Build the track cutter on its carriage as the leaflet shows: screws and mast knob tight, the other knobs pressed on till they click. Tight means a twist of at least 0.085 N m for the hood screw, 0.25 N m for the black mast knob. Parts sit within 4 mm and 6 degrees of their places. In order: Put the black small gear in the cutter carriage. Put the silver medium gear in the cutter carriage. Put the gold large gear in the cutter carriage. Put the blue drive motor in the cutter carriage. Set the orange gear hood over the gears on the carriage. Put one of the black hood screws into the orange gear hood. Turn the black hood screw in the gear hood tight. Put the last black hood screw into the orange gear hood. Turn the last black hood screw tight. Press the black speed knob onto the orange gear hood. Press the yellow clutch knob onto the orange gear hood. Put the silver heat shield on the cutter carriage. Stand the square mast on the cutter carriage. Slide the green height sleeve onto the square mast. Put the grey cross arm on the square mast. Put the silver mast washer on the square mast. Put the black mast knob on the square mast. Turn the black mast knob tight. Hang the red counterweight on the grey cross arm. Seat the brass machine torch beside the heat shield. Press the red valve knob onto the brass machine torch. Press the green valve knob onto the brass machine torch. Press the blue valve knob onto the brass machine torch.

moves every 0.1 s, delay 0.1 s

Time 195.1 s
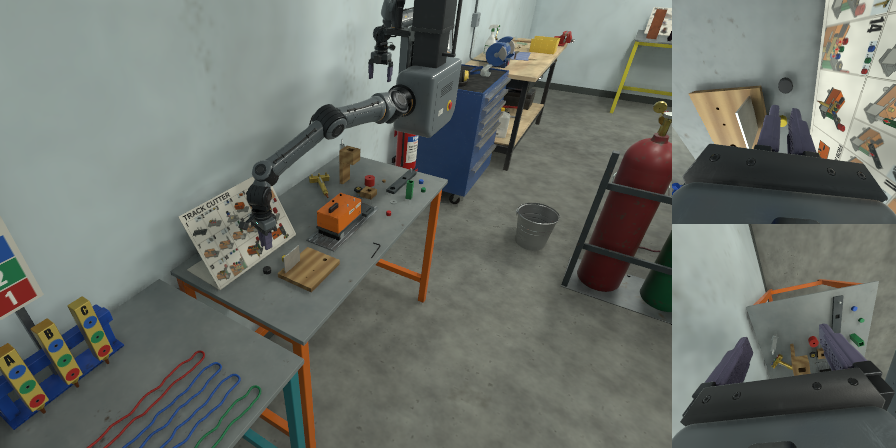C535 R553661804500600500584500445094e629581822 L433742564501600500434501575016e493638607

R500522500e500521500 L500521500e500521500
R500521500e500521500 L500521500e500520500
R500519500e501520499 L500519500e501519499
R500514500e501519498 L500515500e502517499
R500510500e501513498 L500510500e501512499
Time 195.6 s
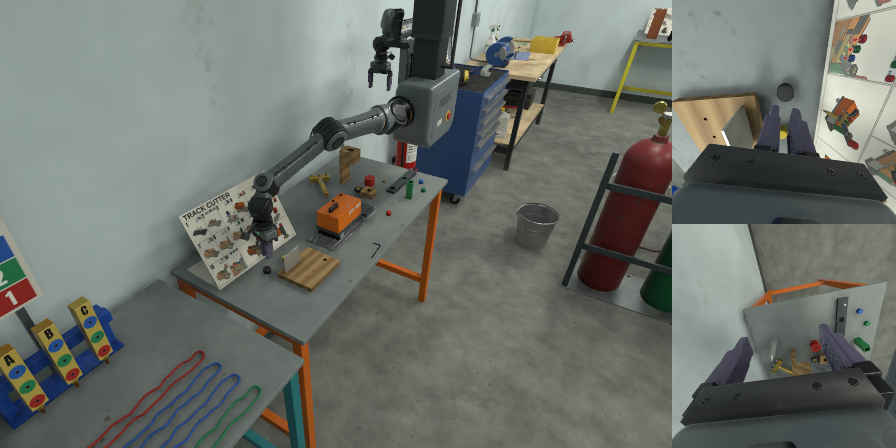C535 R554672804500600500584500445094e629592822 L433753564501600500434500575016e493650607

R500505500e500506499 L500505500
L499501500
hold
hold
hold
L500501499498497502500
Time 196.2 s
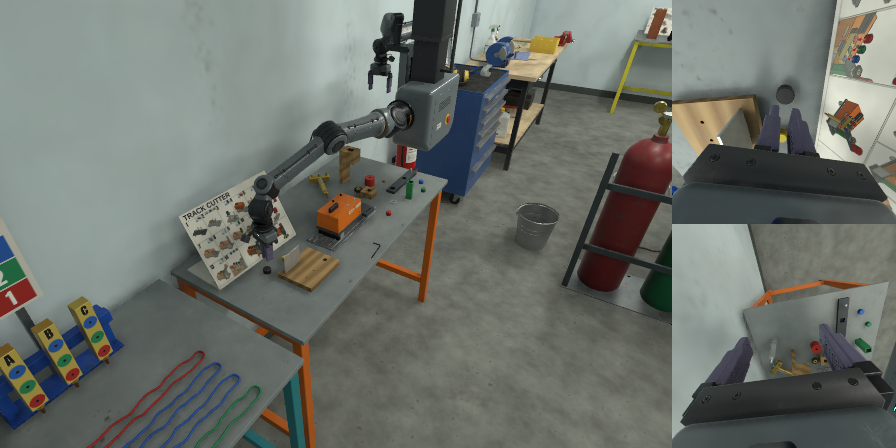C535 R554674804500600500584500445094e629596822 L433754564501600500434501575016e493653607

L499501499495494504528
L498500498492491505500e512490491
L498500498490488506500e511486493
L497499497489487508500
L497500496487483510500e509487495
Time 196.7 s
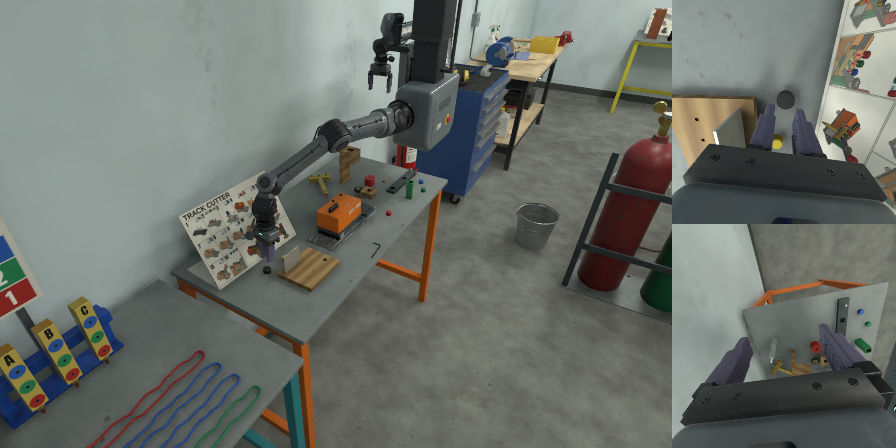C535 R554674804500600500584499445094e629596822 L432755563494599489424503565034e497649603

L497501496485481511500e505489499
L498502497487484509500e500494502
L499504498491489506500
L499506498496495503500
L500507499499499501500
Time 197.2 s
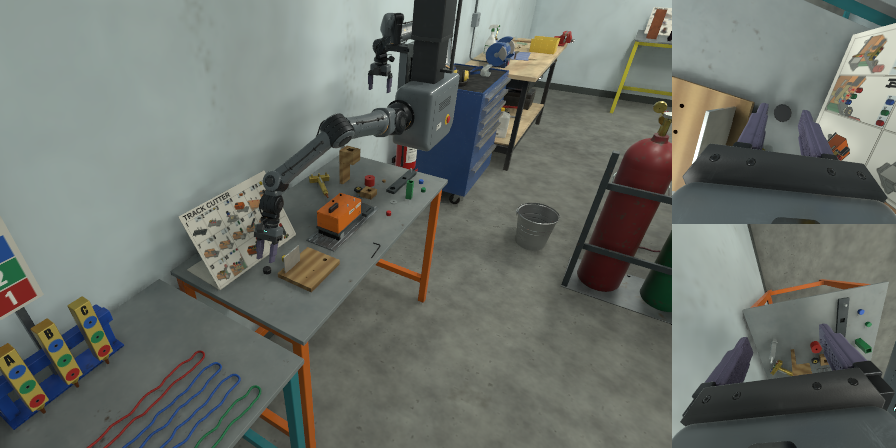C535 R554674804500600500584500445094e629596822 L431755561485592464408501540044e499645602

L500505499
L500503500
hold
L500501500
hold
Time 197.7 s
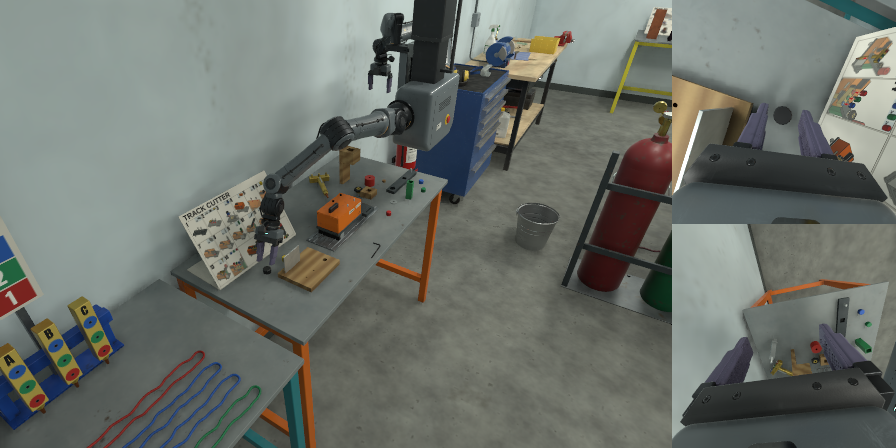C535 R554674804500600500584500445094e629596822 L430758561484592463408500539044e499647602

hold
L500503501
L500506501
L500511501
L500515501
L500517500499499500500
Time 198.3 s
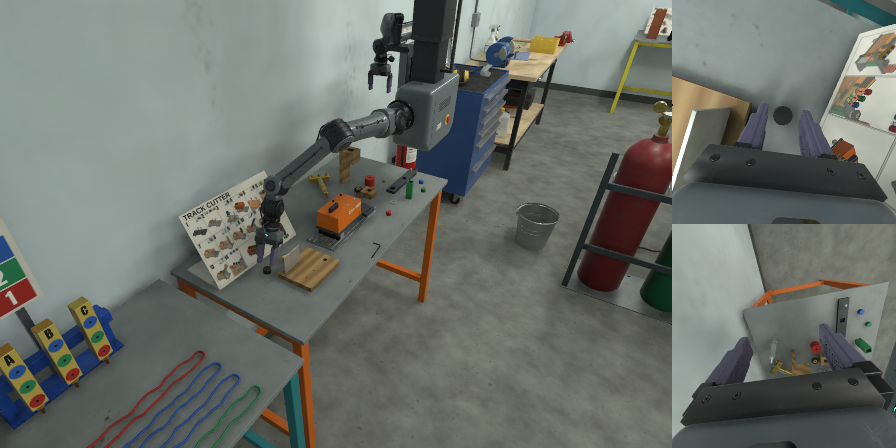C535 R554674804500600500584500445094e629596822 L430760561484592463408500539044e499650601

L500516500
L500511500500500500500
L500507500
hold
L500501500
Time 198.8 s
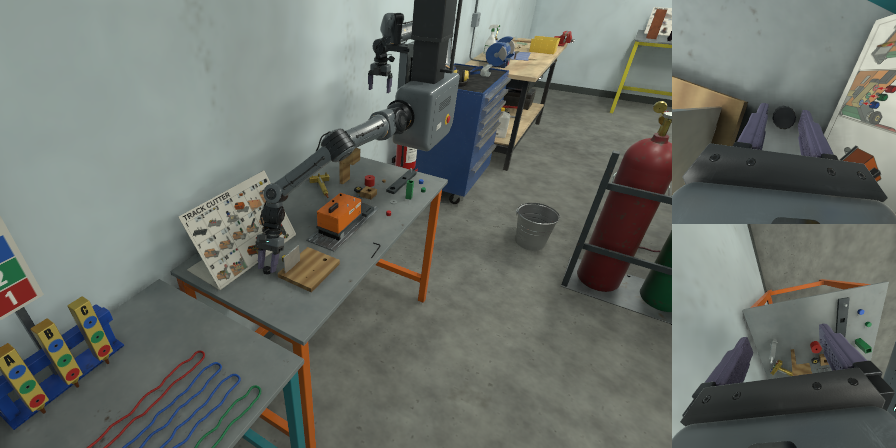C535 R554674804500600500584500445094e629596822 L430767561485591463408500539044e500658600

L500500501500500500460
L500500500500500500460
L500500500500500500460
hold
hold
L500500500500500500463
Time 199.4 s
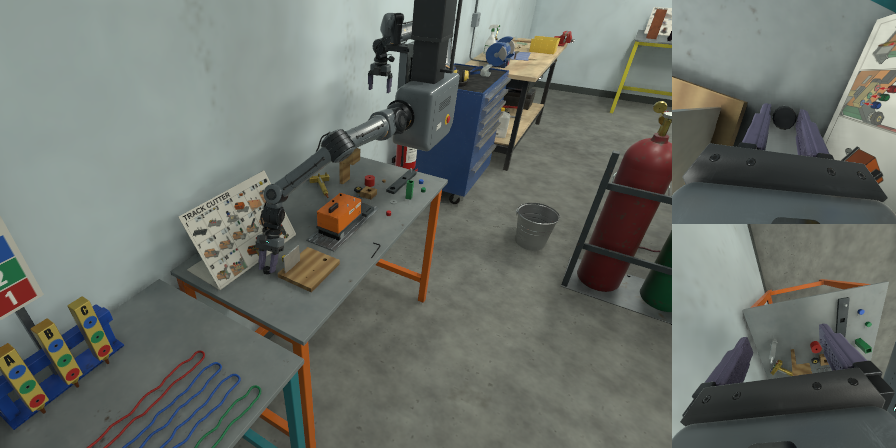C535 R554674804500600500584500445094e629596822 L430768561485591463408500539031e500658600

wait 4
L500499500
L500498500
L500495500
L500492500
L499491500
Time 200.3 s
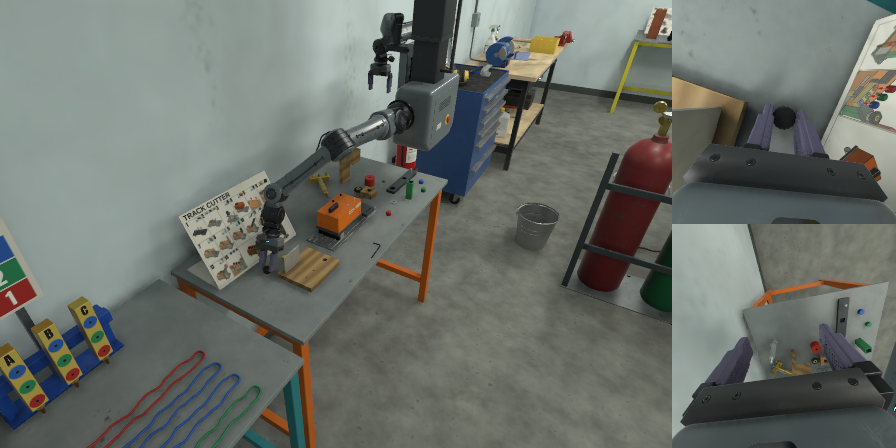C535 R554674804500600500584500445094e629596822 L431767561485591463408500539031e500657600

L500492500
L501494500
L500496500
hold
hold
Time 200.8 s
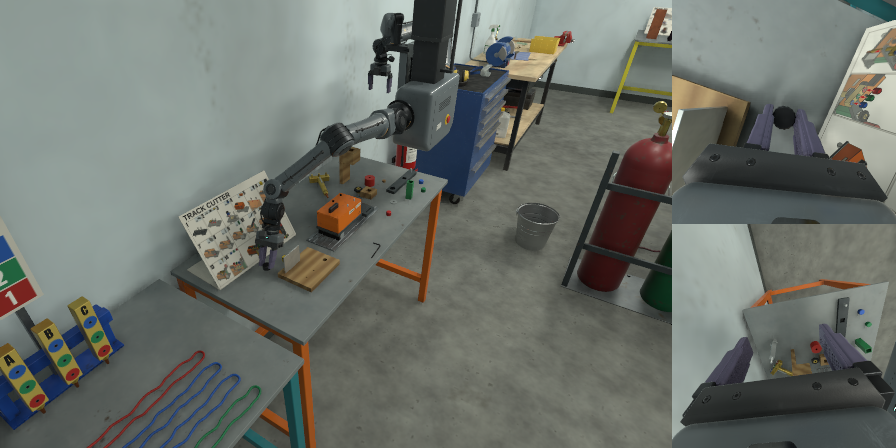C535 R554674804500600500584500445094e629596822 L431763561485591463408500539031e499652601

hold
R500497500e500497500 L500497500e499497500
R500493500e500493500 L500493500e499493500
R500489500e500488500 L499488500e500488500
R500485500e500484500 L500485500e500484500
R500480500e500481500 L500481500e500480500
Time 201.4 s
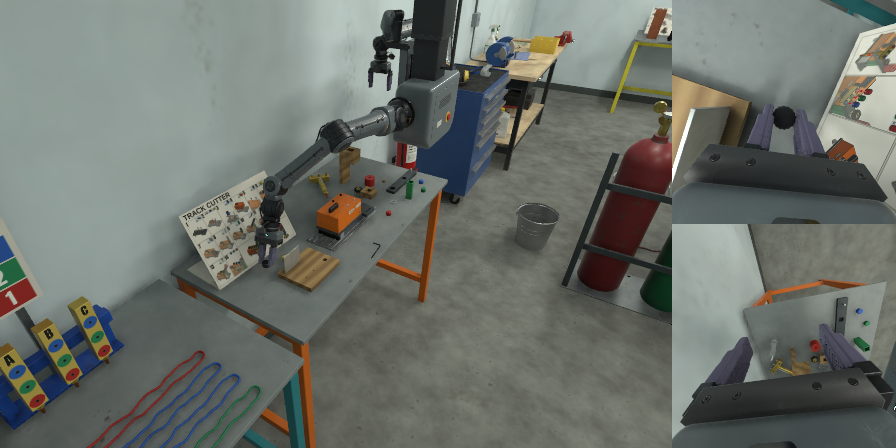C535 R554669804500600500584500445094e629591821 L430758561485591463408500539031e499647601

R500476500e500479499 L500477500e500476501
R500475500e501478498 L500474500e500474501
R500478500e500479499 L500477500e500477500
R500479500e500479499 L500479500e500479500
R500479500e500479499 L501480500e500479500
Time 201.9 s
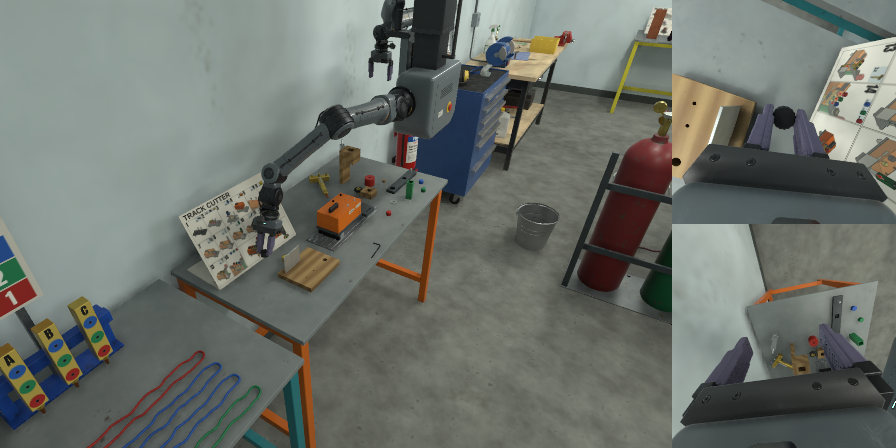C535 R554656804500600500584500445094e630579821 L430745561485591463408500539031e499634602

R500481500e500480500 L500480500e500480500
R500481500e500480500 L500480500e500481500
R500481500e499480501 L500481500e500481500
R500479499e499479501 L500480500e500480500
R500479500e500479500 L500479500e500479500
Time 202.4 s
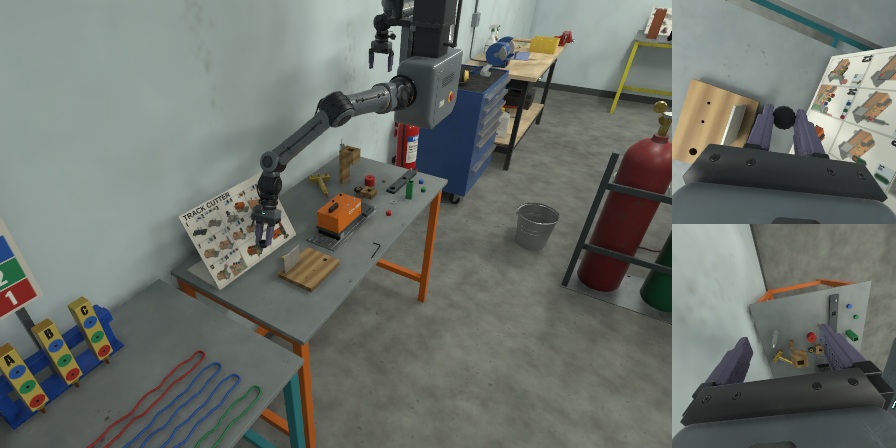C535 R554646804501600500584499445094e630570821 L430735562485591463408500539031e499625602

R500480500e500480500 L500480500e500480500
R500480500e500480500 L500480500e500480500
R500479500e500479499 L500478500e500479500
R500480500e500480500 L500479500e500480500
R500480500e500480500 L500481500e500480500
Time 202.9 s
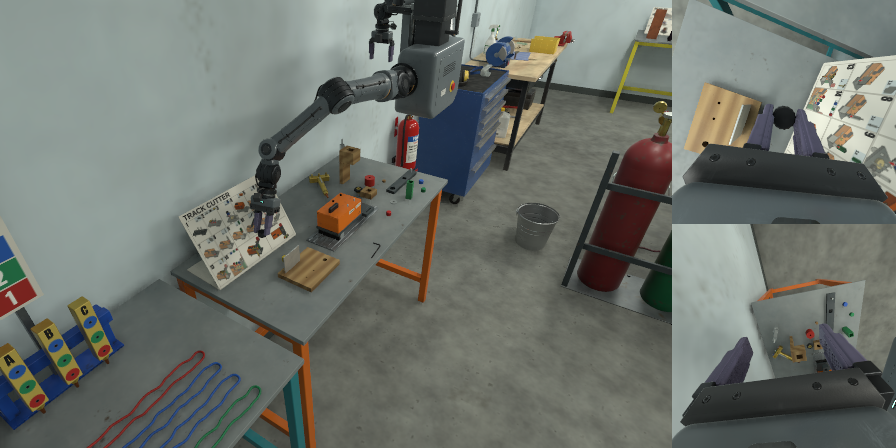C535 R553634804500600500584500445094e630557821 L430722562485591463408500539031e499612601

R500480500e500480500 L500481500e500480500
R500480500e500480500 L500480500e500480500
R500481500e500480501 L500480499e500481500
R500480500e500479500 L500480500e500480500
R500479500e500479500 L500479500e500479500
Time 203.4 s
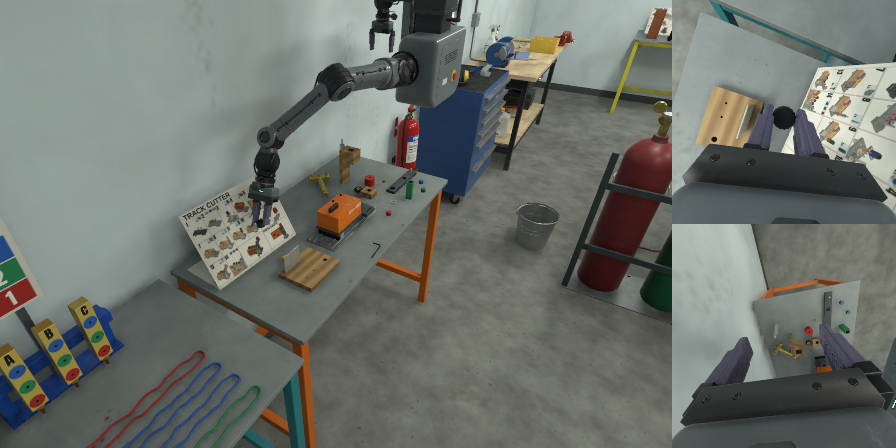C535 R554623804500600500584499445094e630545821 L430711561485591463408500539031e499601601

R500479500e500479500 L500479500e500479500
R500480500e500480501 L500480500e500480500
R500483500e499481502 L500483500e500483499
R500487500e498483503 L500487500e501487499
R500492500e499489502 L500492500
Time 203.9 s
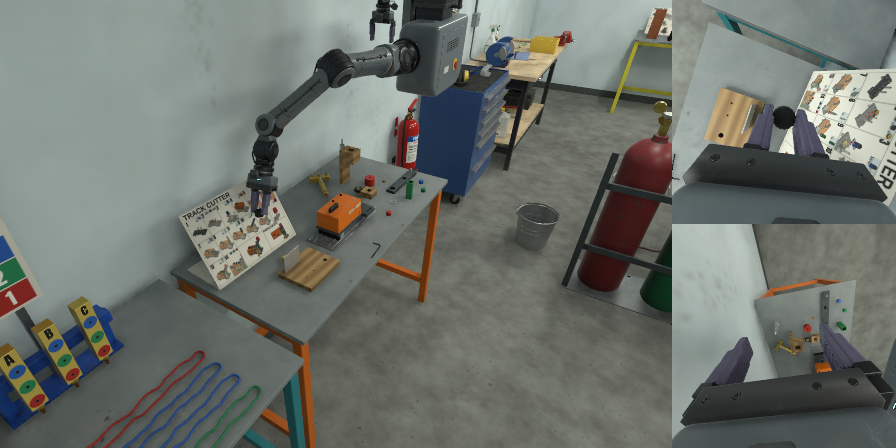C535 R554613804501600500584499445094e629537821 L430702561485591463408500539031e499592601

R500496500 L500496500
hold
hold
hold
hold
L505501504500498500500
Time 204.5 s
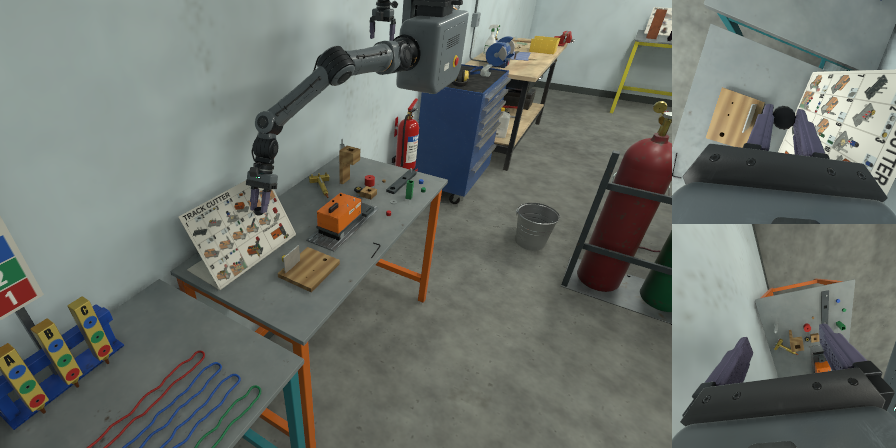C535 R554612804500600500584499445094e629534822 L430700561485591463408500539031e499590601

L511503509500494500500
L520506518500490500500
L529509525500485500500
L537511531500481500500
L541512535500479500500
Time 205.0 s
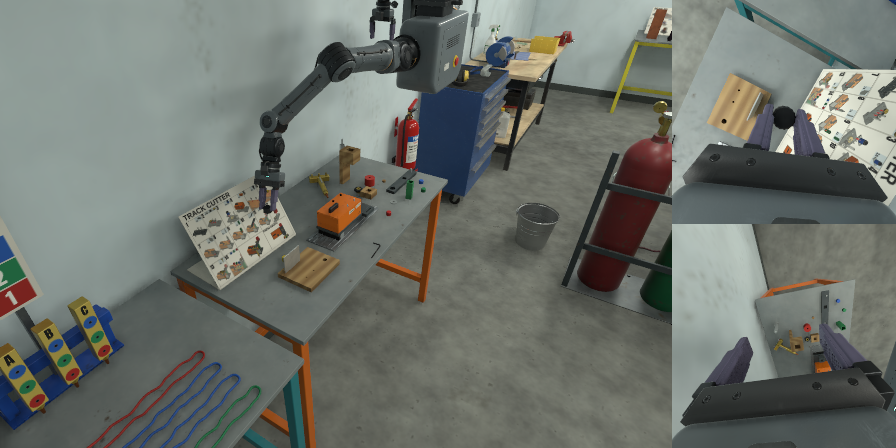C535 R554612804500600500584500445094e629534822 L439703569490591461403500525031e500587601

L543513537500478499500
L544514538500478499500
L544514538500478500500
L544514538501478500500
L544514538501478499500
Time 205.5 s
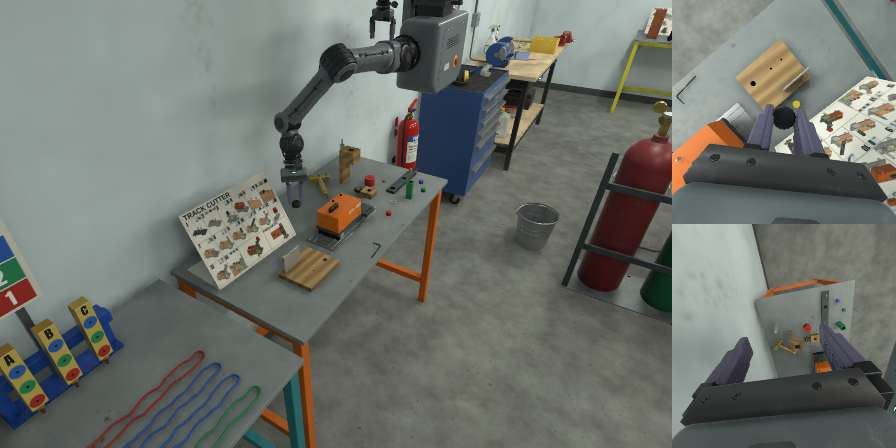C535 R554612804501600500584500445094e629534822 L463710588506591460401499484031e501588600

L543513538500478499500
L542513538500477500500
L542513538500477500500
L543513539500478499500
L542513539501478499500
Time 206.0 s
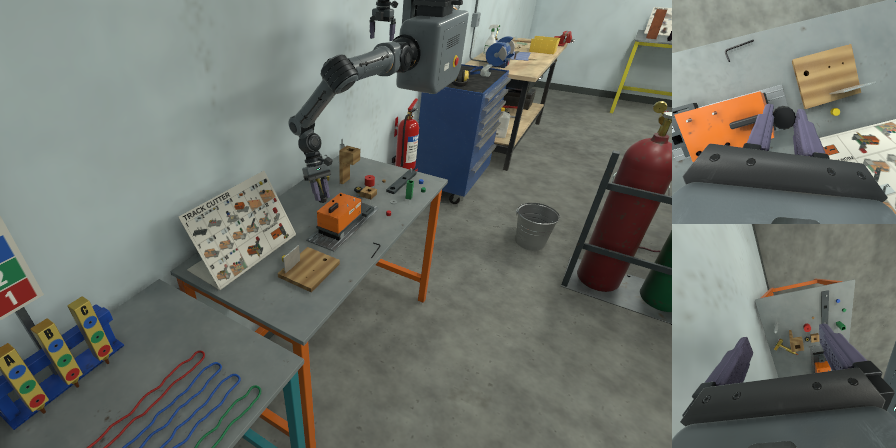C535 R554612804500600500584500445094e629534822 L487718609522591466417499444031e502597598

L540513537501479500500
L537514533500481500500
L529515526500485500500
L519516518500490500500
L509516509500495500500
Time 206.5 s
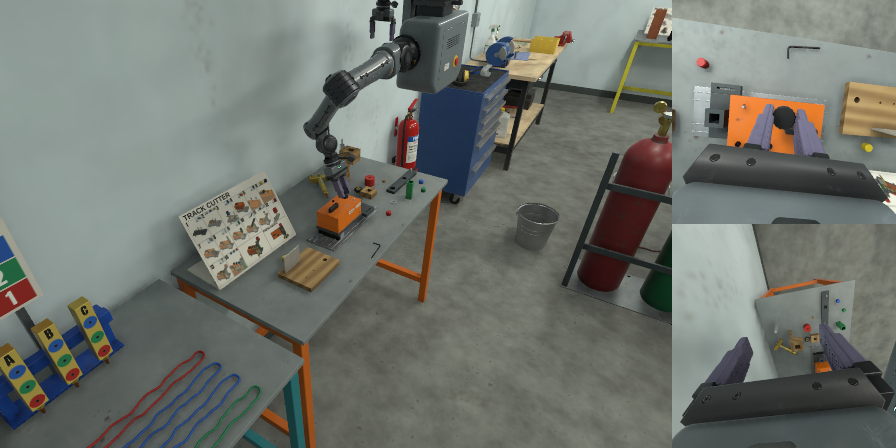C535 R554612804501600500584500445094e629534822 L507725628533592477442500419030e503608598

L503515503
L500511500
L500506500
L500503499
hold
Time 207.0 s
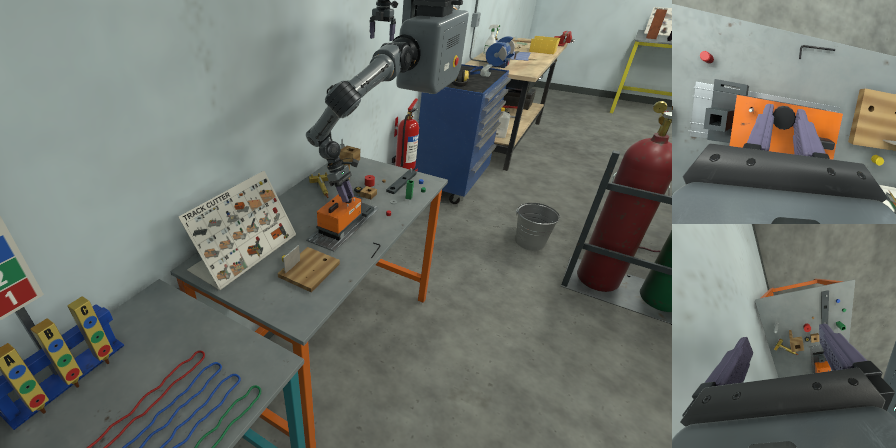C535 R554612804500600500584500445094e629534822 L510732630534592478446500416030e504616598

L500500500
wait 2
L499502500
L499504500501499500500
L500505500
L500505499
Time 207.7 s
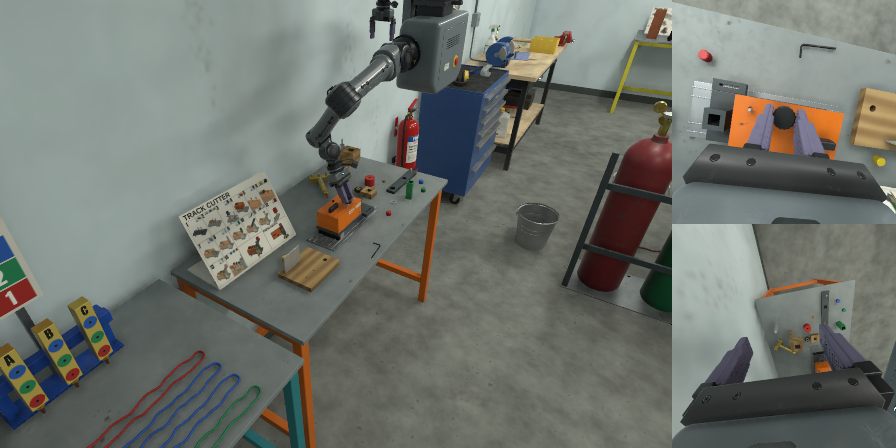C535 R554612804500600500584500445094e629534822 L510733630534592479446500416030e505617598

L500505500
L500505500
L500506500
L500506500
L500506500
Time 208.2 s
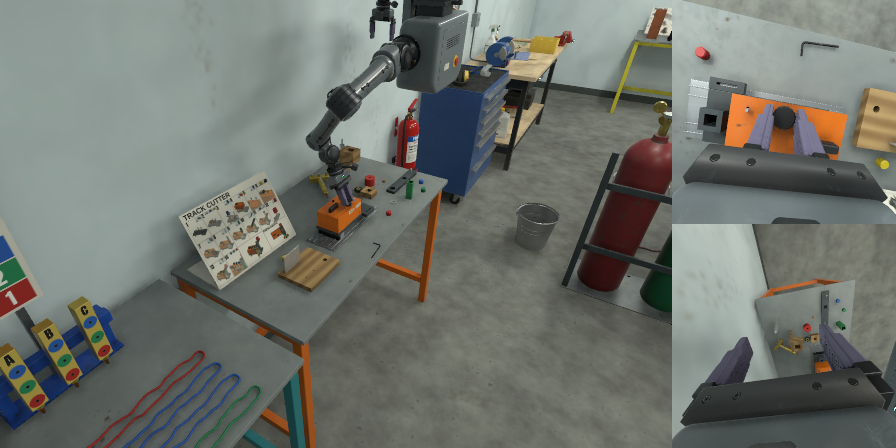C535 R554612804500600500584500445094e629534822 L510736630534592479446500416030e505619598

L500506500
L501508500
L500500500500500500500
hold
hold
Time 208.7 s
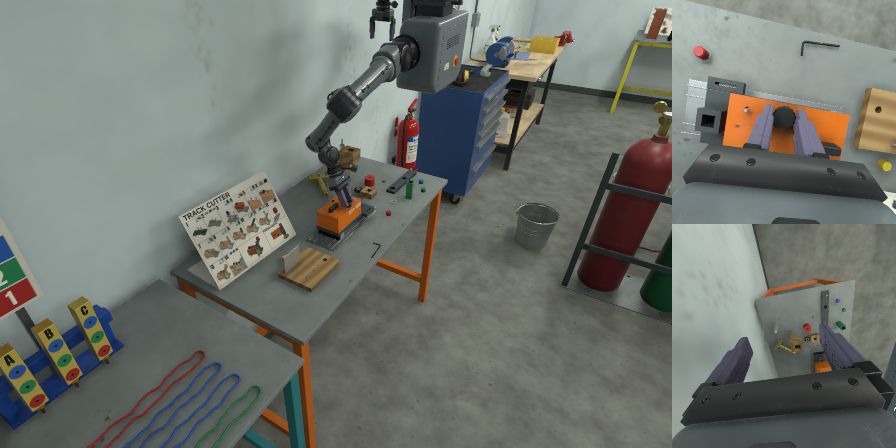C535 R554612804500600500584500445094e629534822 L510737629534591479446500416031e505621599

hold
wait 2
L500500500500500500514
L501500500500500501509
hold
L501500500500500500500
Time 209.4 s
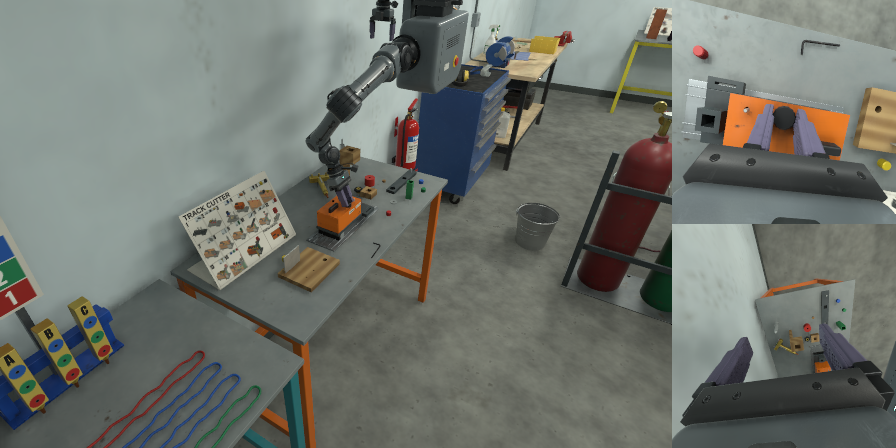C535 R554612804500600500584500445094e629534822 L510737629534592479446500416040e505620599

hold
L499499500
hold
hold
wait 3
L500496500
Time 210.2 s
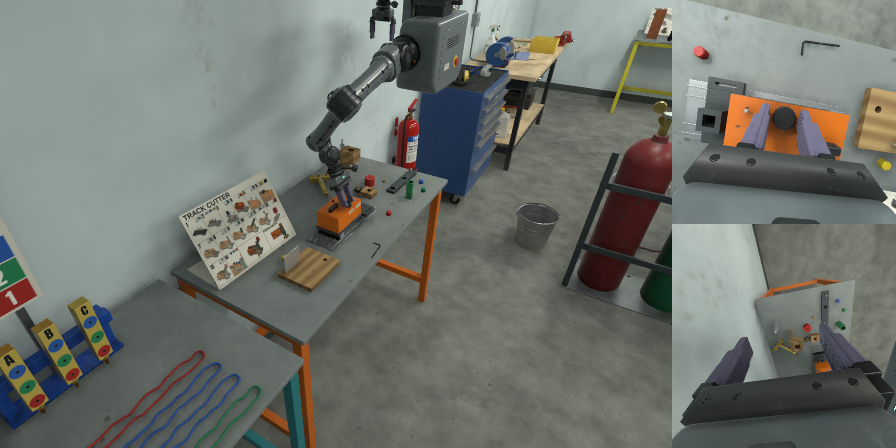C535 R554612804500600500584500445094e629534822 L510737630534592479446500416040e505620599

L500489500
L500479500
L500470500
L498466497500502500500
L494468494500504500500
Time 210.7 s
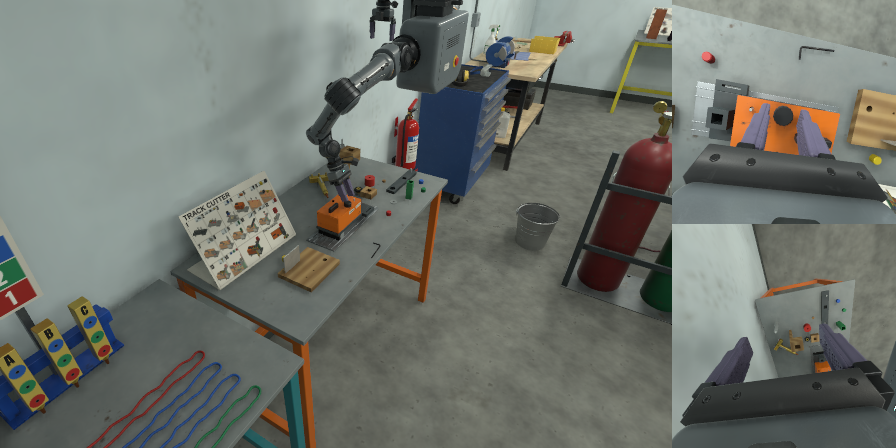C535 R554612804500600500584500445094e629534822 L510726629533592479446500416040e503607598

L486480487500509499500
L477494480500514499500
L470510473500520500500
L464521468500524500503
L461525466500526500500
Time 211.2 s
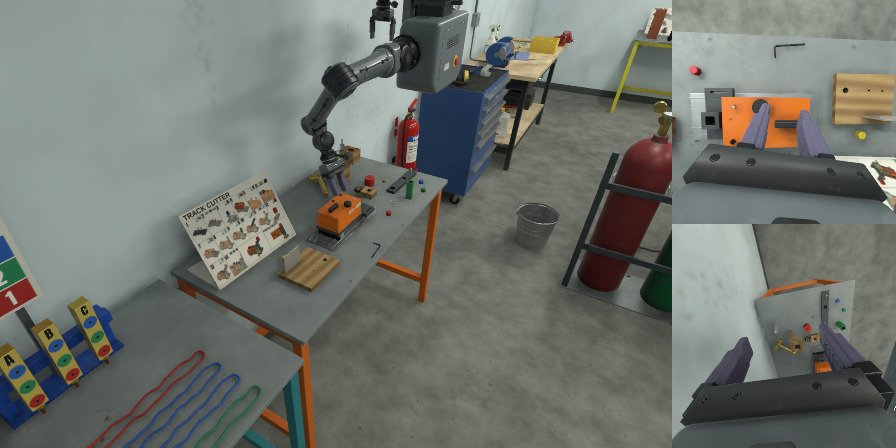C535 R554612804500600500584500445094e629534822 L498722619527592471426501433040e502605598

L459526465500526500500
L458526465500526501500
L458527466500527501495
L458526466499527501500
L459526466499526501500
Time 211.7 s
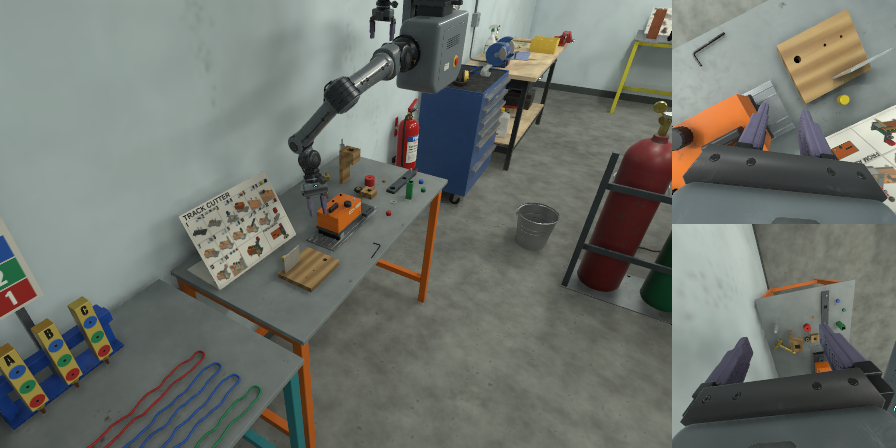C535 R554612804500600500584500445094e629534822 L477735602512592462404501472043e504614598

L458525467500526501505
L458525467500526501500
L461525469500525501500
L465524473500523501500
L473520479500518501500
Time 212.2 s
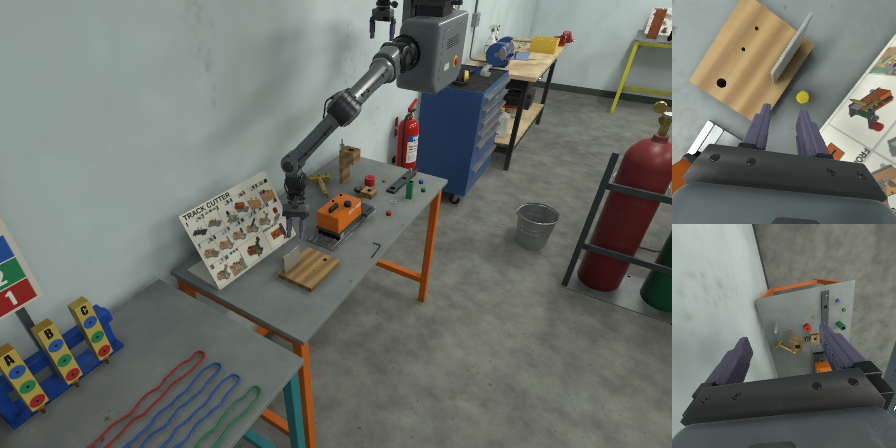C535 R554612804500600500584500445094e629534822 L453750583492592461403502523038e505629602

L481516486500513501500
L490513493
L496510498500502501500
L499506500
L500503500
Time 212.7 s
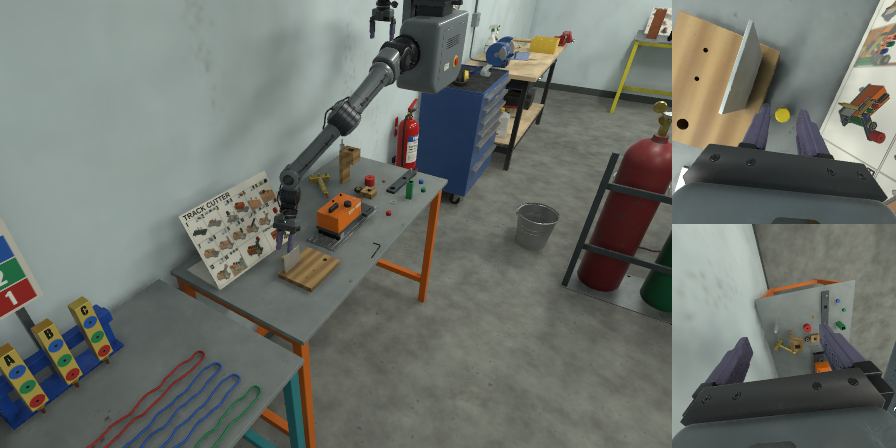C535 R554612804500600500584500445094e629534822 L446757578485592463408501539038e505635605

hold
hold
hold
L500503500
L500506500
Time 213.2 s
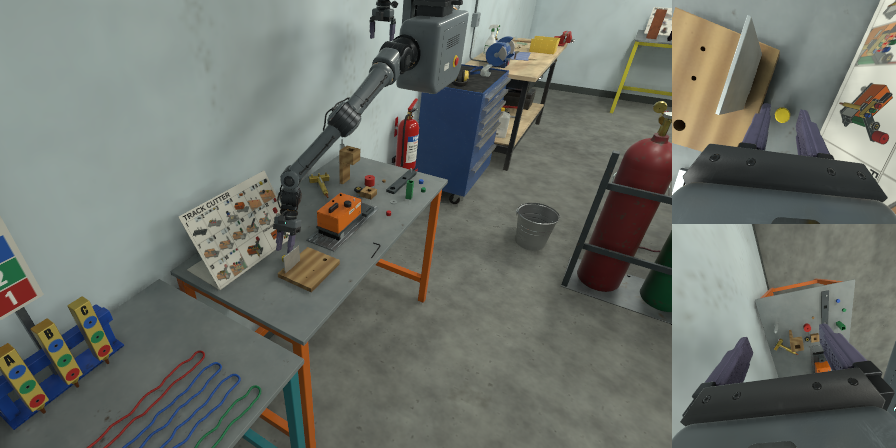C535 R554612804500600500584500445094e629534822 L446758578485592463408500539038e505636606

L501512501
L500515501
L500517501
L500515501
L500511501
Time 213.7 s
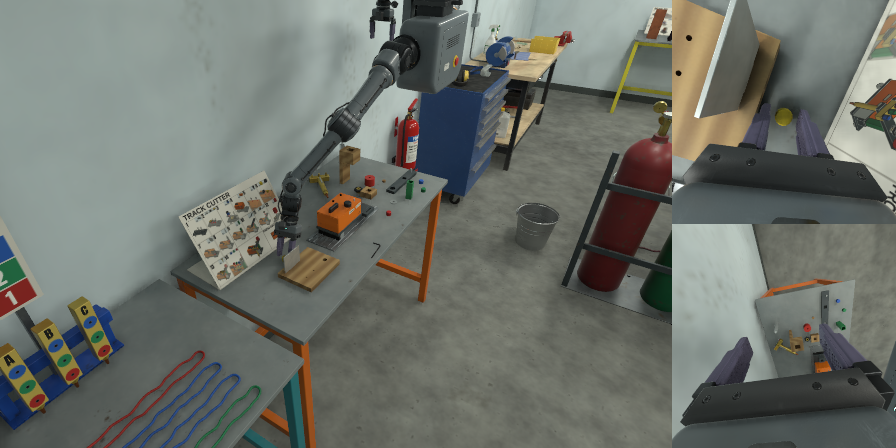C535 R554612804500600500584500445094e629534822 L446765578485592463408501539038e505643610

L500507500499501501500
hold
L501501499500500500500
hold
L499500500500500500463
